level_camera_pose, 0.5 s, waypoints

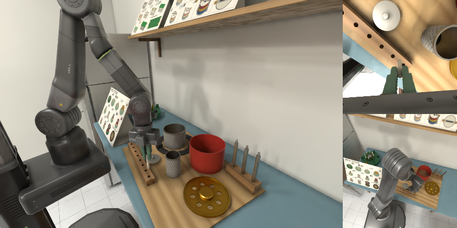R -115 400 522, 0 100 0, 97 0 -25, 9. Base. Camera 520, -2 39 92, 100 4 0
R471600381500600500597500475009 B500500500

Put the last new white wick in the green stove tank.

R468592427500600500597500475006
